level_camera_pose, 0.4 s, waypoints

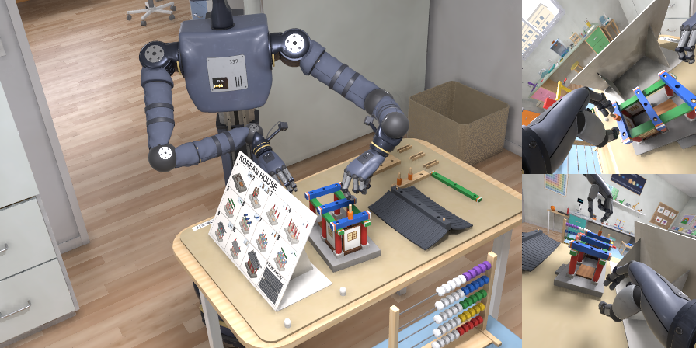R -7 1143 1661, 40 88 -25, 19 -34 -92, 31, tips 15 24 124, 24 70 126, 6 70 126, -10 40 66, -21 39 60. L 181 1030 1447, -4 100 -2, 91 5 42, 29, tips 15 -25 124, 24 -69 126, 6 -69 125, -10 -40 66, -21 -39 60. Base. Camera 1263, -5 55 84, 100 9 0
R498786665540588475519466408031t500500500i500500500m500500500r500500500l500500500 L545758612496600498591505542029t500500500i500500500m500500500r500500500l500500500 B500500500

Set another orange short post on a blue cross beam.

R498786665540588475519465408032 L568758643499600500571500570030r500499500
